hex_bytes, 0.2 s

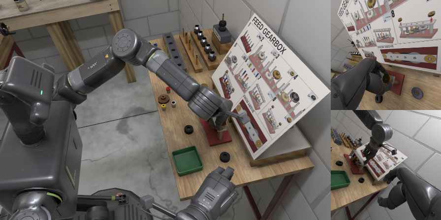R 75 616 271, 32 86 39, 55 -50 67, 51, tips 15 14 124, 23 79 126, 6 79 125, -10 40 66, -21 39 59. L 124 672 522, 0 100 0, -54 0 -84, 13, tips 16 -29 124, 15 -69 125, 6 -44 74, -10 -40 66, -21 -39 59. Base. Camera 782, -8 74 66, 99 10 0

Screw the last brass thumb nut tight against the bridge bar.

8008008008008008007948008008008008008008008008008008008008008008007F57FC8077FE7FABE8FFF80879F7DF8108637DE8008007EC8008007EC8058007ED800800800
